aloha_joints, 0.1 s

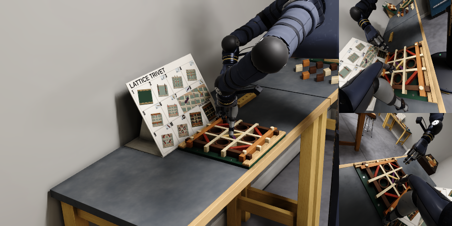R joints 47 42 -80 117 71 -54 -32, 335 -36 127, 0 0 -100, -15 99 0, 96, tips 15 -10 124, 23 103 125, 6 104 125, -10 40 66, -21 39 60. L joints 66 81 -110 128 86 -28 -45, 295 232 129, 1 0 -100, -18 98 0, 96, tips 15 10 124, 24 -103 125, 6 -103 126, -10 -40 66, -21 -39 59. Torso joints 885. Base. Camera -2 1783 866, 29 -87 -39, -95 -29 -6
[1.157, 1.408, -1.921, 2.230, 1.495, -0.490, -0.778, 1.00, 0.015, 0.010, 0.124, 0.024, -0.103, 0.125, 0.006, -0.103, 0.126, -0.010, -0.040, 0.066, -0.021, -0.039, 0.059, 0.820, 0.725, -1.397, 2.041, 1.245, -0.939, -0.550, 1.00, 0.015, -0.010, 0.124, 0.023, 0.103, 0.125, 0.006, 0.104, 0.125, -0.010, 0.040, 0.066, -0.021, 0.039, 0.060, 0.885, 0.000, 0.000, 0.000]

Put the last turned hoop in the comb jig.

[1.202, 1.411, -1.866, 2.099, 1.850, -0.657, -1.199, 1.00, 0.015, 0.010, 0.124, 0.024, -0.103, 0.126, 0.006, -0.103, 0.126, -0.010, -0.040, 0.066, -0.021, -0.039, 0.060, 0.786, 0.880, -1.395, 2.155, 1.209, -0.884, -0.491, 1.00, 0.015, -0.010, 0.124, 0.023, 0.103, 0.126, 0.006, 0.104, 0.125, -0.010, 0.040, 0.066, -0.022, 0.040, 0.059, 0.884, 0.000, 0.000, 0.000]
